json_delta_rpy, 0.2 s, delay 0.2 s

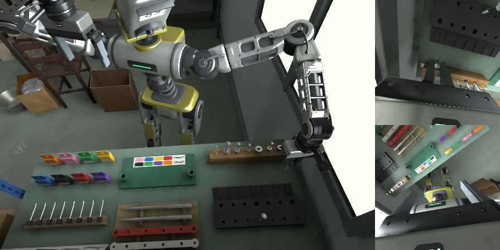R 275 -51 544, 0 0 -100, 0 -100 0, 110. L 204 594 168, 0 0 -100, 38 -93 0, 14. Base. Camera 634 390 881, -54 -24 -81, -33 94 -6

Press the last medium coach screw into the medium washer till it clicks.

{"left": {"position": {"x": -31.7, "y": -6.5, "z": -1.7}, "grip": 0.00}}
